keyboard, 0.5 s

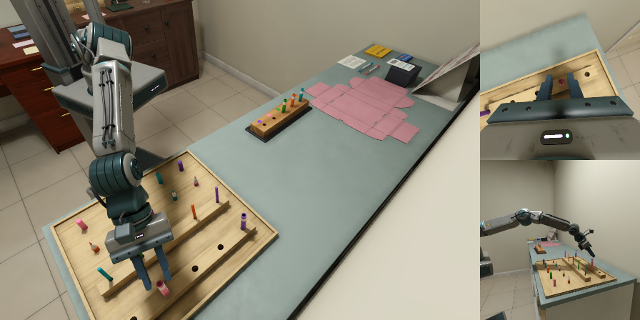R -157 528 164, 26 80 -54, -90 0 -44, 28. Camera 657, 1 73 68, 100 -2 0

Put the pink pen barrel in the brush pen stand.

> a2 f14 s1
